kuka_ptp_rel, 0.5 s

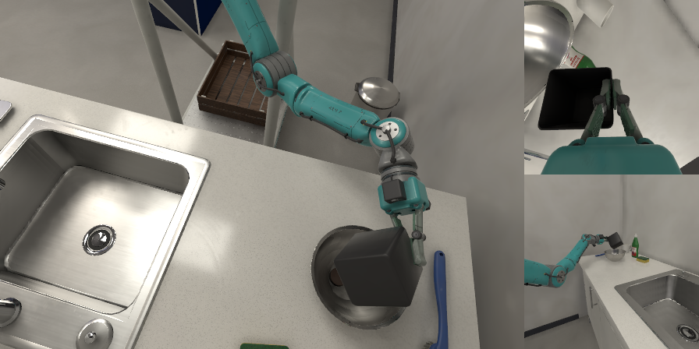R joints -51 49 64 -59 -45 -78, 995 632 1102, 97 23 -6, -11 64 76, 2. Camera 1176 385 1575, -48 -8 -87, -26 96 6

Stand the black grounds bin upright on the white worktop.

PTP_REL {A1 -1.86, A2 0.62, A3 9.11, A4 8.01, A5 -11.33, A6 8.45}
GRIP(0.0)
